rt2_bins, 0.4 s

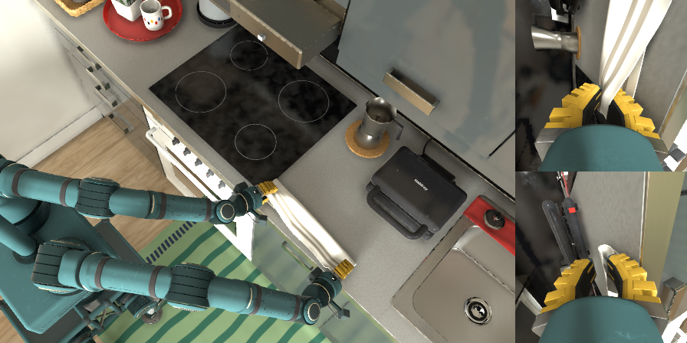R 613 -680 934, 93 -2 -38, -37 1 -93, 19. L 642 -357 933, 91 -16 -37, -37 6 -93, 0. Camera 170 -710 2226, 34 30 -89, 71 -71 3

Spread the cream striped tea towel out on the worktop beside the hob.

0 128 104 132 128 129 128 202 128 128 128 128 128 128 255
